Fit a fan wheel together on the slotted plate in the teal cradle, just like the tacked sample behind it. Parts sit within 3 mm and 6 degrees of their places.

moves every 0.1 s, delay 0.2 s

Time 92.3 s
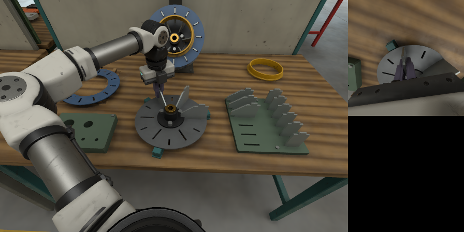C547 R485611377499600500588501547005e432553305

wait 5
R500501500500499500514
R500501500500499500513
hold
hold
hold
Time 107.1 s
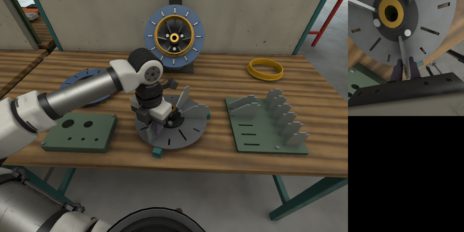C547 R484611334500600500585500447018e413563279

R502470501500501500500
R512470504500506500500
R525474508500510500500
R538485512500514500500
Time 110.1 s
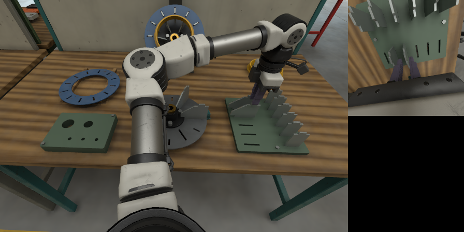C547 R569602360500600500496500400018e484556333

R500523500
R500525500e497516503
R500522500
R500516500
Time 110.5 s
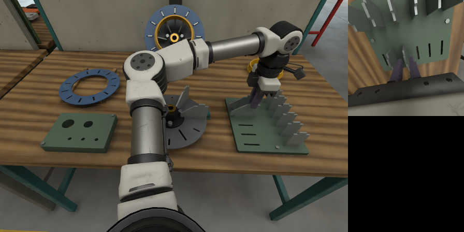C547 R569608360500600500496500400018e484559333

R500508500
hold
R500500500
R500500500500500499482
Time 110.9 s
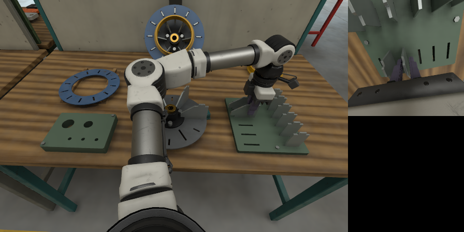C547 R569615360500600500496500400018e483563334

hold
R500500500500500500500
hold
hold
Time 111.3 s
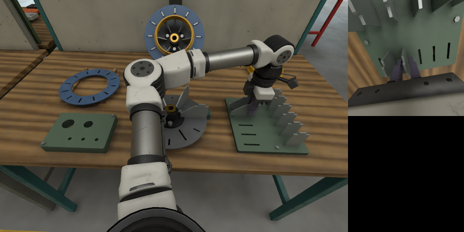C547 R569615360500600500496500400018e483563334

hold
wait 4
R500493500
R500485500
R500477500
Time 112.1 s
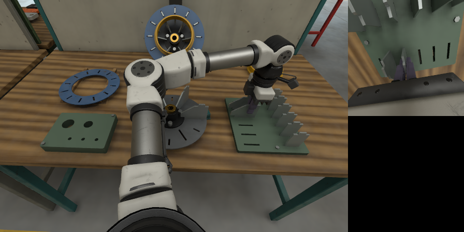C547 R569615360500600500496500400005e483563334

R500471501
R500466500
R499462499500501500500
R493461496500506500500
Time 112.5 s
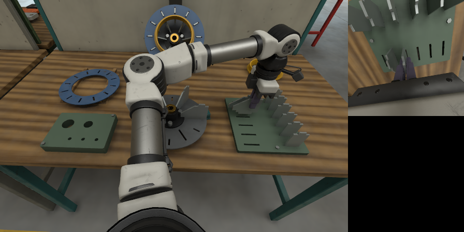C547 R569606361500600500496500400005e484559333

R486463493500512500500
R475474488500516500500
R465487484500518501500
R460496482500518501500
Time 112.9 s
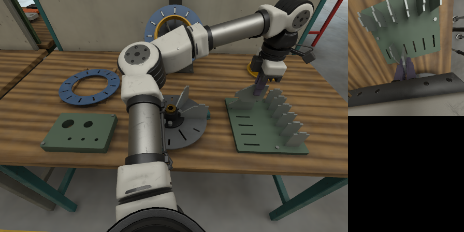C547 R566590359500600500487500401005e482552331

R459499482500518500500e458495485
R460499482499518500500
R459499482499519501500
R460500482499519500500e461504483
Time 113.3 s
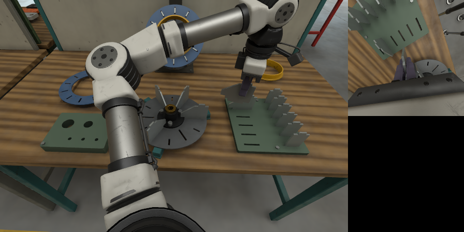C547 R551587352500600501462501408005e466550327

R459500482499519500500e460494475
R459499482500518501500
R459499482500518501500e463503474
R459500482500519500500e463498469
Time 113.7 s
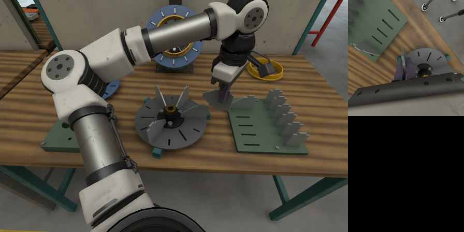C547 R533587344500600500438500422005e449550318

R460501482499519500500e465500468
R466508484499517500500e471506472
R474518488500514500500e476505475
R485527494500508501500
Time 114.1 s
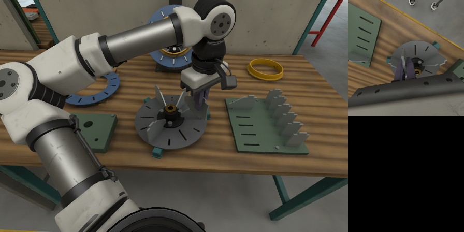C547 R516587336500600500419500442005e434550306

R495531498e492510495
R499530500
R499525500
R500519500
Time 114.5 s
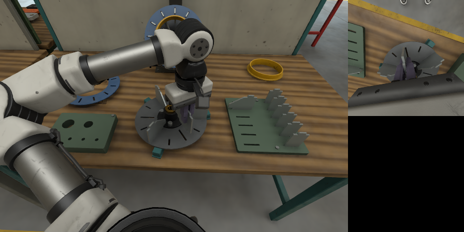C547 R509598333500600500412500453005e427554299

R501514500
R500507500
hold
hold
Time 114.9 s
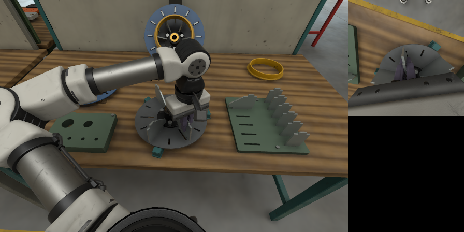C547 R509606333500600500412500453005e426558299

hold
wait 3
R500502501
R500504501
R500504501
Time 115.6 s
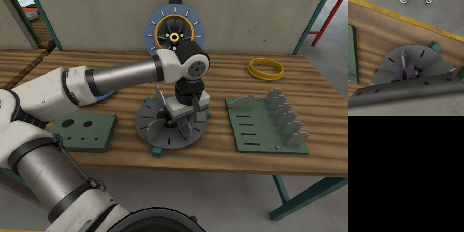C547 R509607333500600500412500453005e426558299

R500502500
R500502500
R500502500
R500502500
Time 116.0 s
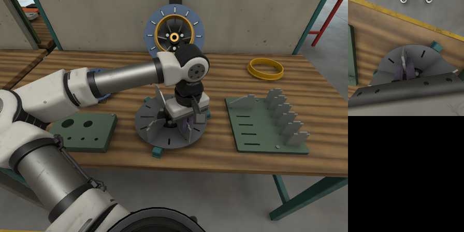C547 R509609333499600500412499453005e425559300

hold
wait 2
R500500500
R500502500
R500503500
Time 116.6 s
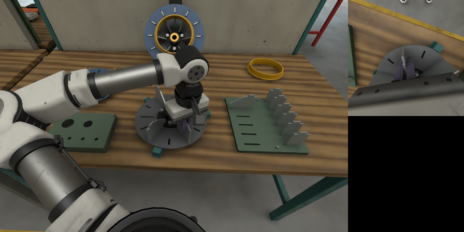C547 R509609333500600500412500453005e425559299

R500502500
hold
hold
hold
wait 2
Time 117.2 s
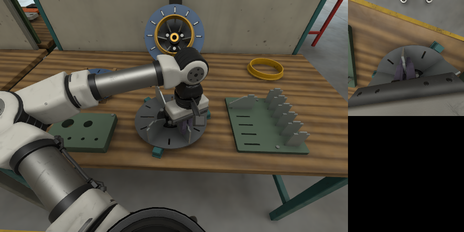C547 R509610333500600500412500453005e425560300

hold
hold
R500501500500500500514
R500501500500500500513
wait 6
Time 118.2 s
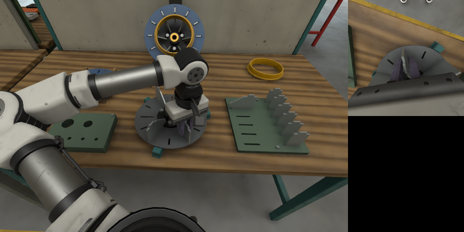C547 R509611333500600500412500453018e425560300

R500492500
R500482500
R500473500
R502469502500499500500
R511471507500494500500
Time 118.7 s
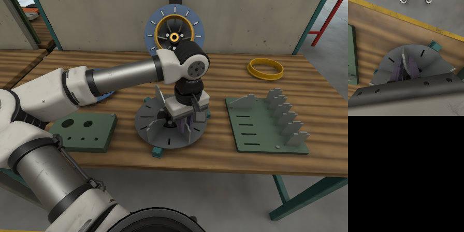C547 R509606333500600500412500453018e425558299

R521476512500488500500
R530487518500484500500
R536496523500482500500
R539500525500482500500
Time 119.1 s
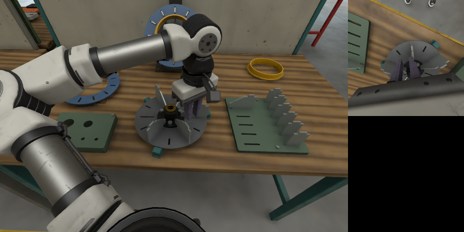C547 R515594337500600500418500443018e430551302

R540500524500482500500
R539500523501482500500
R539500524501482499500e537500524
R539500525501483499500e537509526
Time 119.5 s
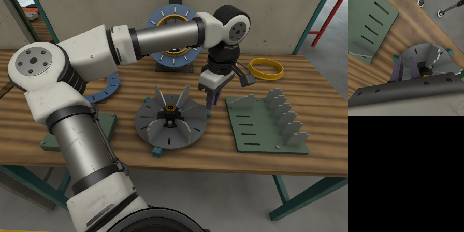C547 R531594347499600499436499423018e446545313

R539501525500483500500
R540501524501482500500
R540500523501482500500
R539500523501482499500
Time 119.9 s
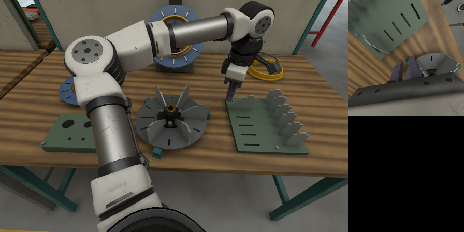C547 R548594357499600499458499409018e462546323

R537502523501483499500
R533507521501484500500
R526513517501486500500
R516517511501490500500
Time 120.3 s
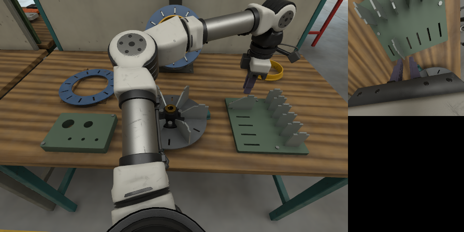C547 R564595367500600500483500402018e480546329

R507517505500494499500
R501511501500497499500
R500504500
hold
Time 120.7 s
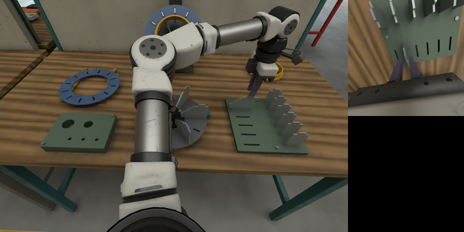C547 R570601371500600499496499400018e489549331

hold
hold
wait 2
R500508500
R499516500
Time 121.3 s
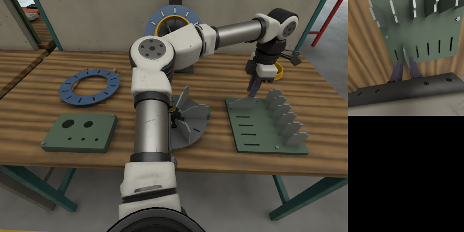C547 R570602371500600500496500400018e489549331

R499523500
R500526500
R500523500
R500516500
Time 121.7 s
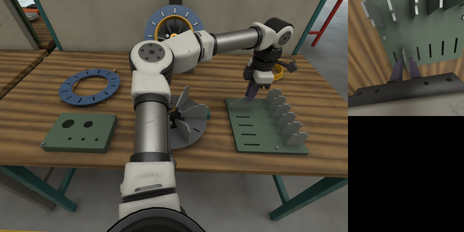C547 R570609371500600500496500400018e488552332

R499508501
hold
R500500500
R500500500500500500482
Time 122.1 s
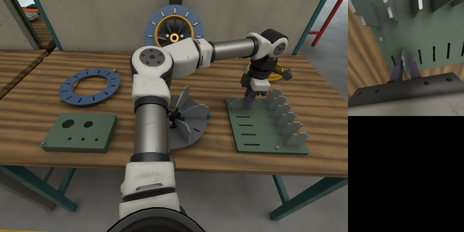C547 R570615371500600500496500400018e487555333

hold
R500500500
hold
hold
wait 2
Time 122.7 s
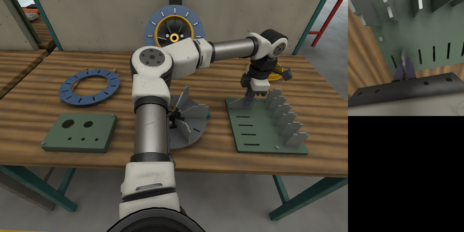C547 R570615371500600500496500400005e487555333

hold
R500493500
R500485500
R500477500
R500472500
R500465500
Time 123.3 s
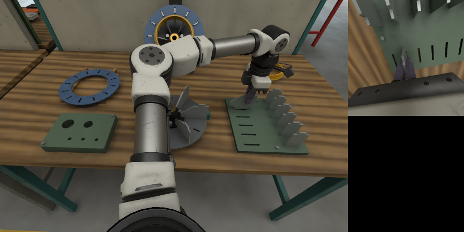C547 R570611371500600500496500400005e487554333

R500462500500499501500
R499465499500494501500
R497472499500488500500
R491479499500484500500
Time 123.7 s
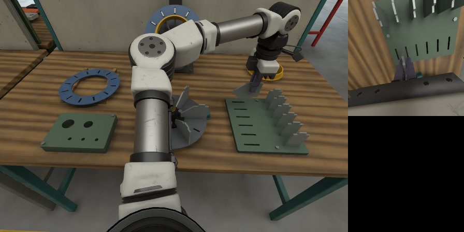C547 R570597371500600500498500400005e489548331

R486484498500482500500
R482488497500481500500
R480493497500481500500e482498497
R479496498500481500500e480505499
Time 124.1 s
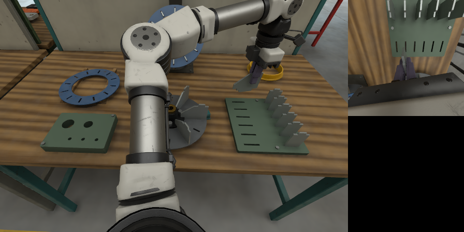C547 R564588370500600500525500403005e485541328

R479498498500481500500
R478499497500482500500
R479499496500482500500
R479499497500481500500
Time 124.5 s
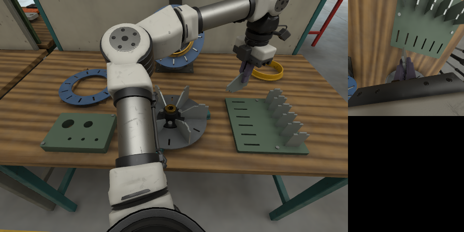C547 R555587369500600500551500414005e476541326

R479499497499481501500e482503496
R479500496499482501500e481510498
R479501497500482500500
R479500497500481500500
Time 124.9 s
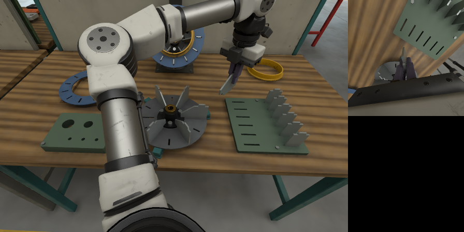C547 R547587368500600500570500429005e470541324

R479498496500481500500
R479499496500482500500
R479499497500482500500
R478499497499482500500e483504493
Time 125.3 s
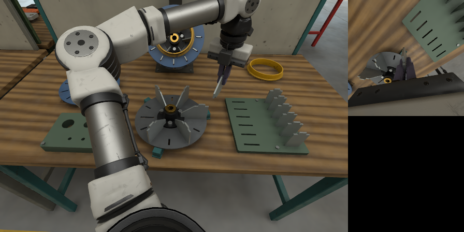C547 R538587366500600500587500451005e462541321

R478499496499481501500e482511496
R478500497500481501500
R479499497500482500500
R479499496500482500500
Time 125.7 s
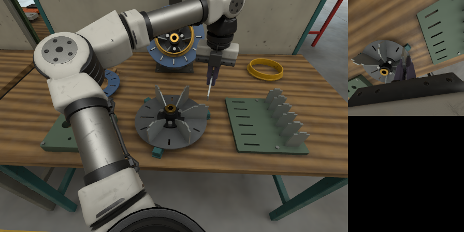C547 R529587365500600500597500477005e454542318

R479499496500481500500
R479500497500481500500
R478500497499482500500e485499488
R478499497499482500500e485506491
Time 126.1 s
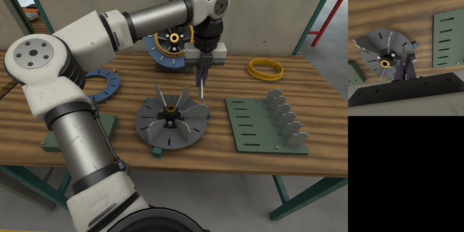C547 R519587363500600500600500508005e446540311

R479499497500481500500e484511493
R479499497500481500500
R478499497500482501500
R478499497500482501500
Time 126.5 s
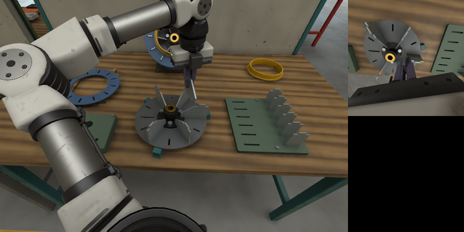C547 R511587362500600500595500532005e441543308

R479500497500481500500
R479500497500481500500
R479499497500482500500
R479499496500482500500
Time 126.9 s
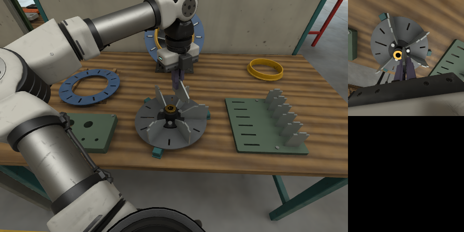C547 R502587361500600500582500557005e435542302

R479499496500481500500e489500486
R479499496500481500500e488507489
R479499497499482500500e487512491
R479499497499482500500
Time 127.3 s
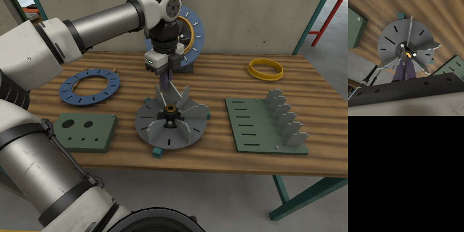C547 R493587359500600500564500577005e430540296

R478499497500481500500
R478499496500481500500
R479500497500482500500
R479500497500482500500e493499486
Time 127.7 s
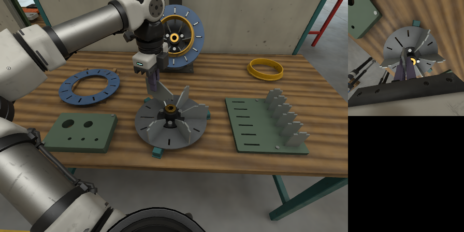C547 R483587358500600500540500592005e426542291

R480501497500482500500
R483508497500483500500
R488516498500485500500
R493526499500491500500
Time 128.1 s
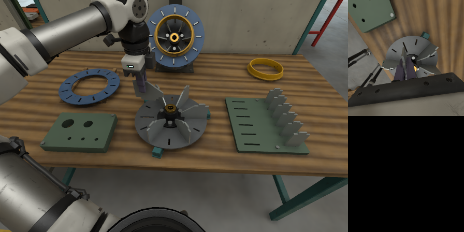C547 R474588356500600500511500599005e422541283

R498531500
R500530500
R501525500
R501519500
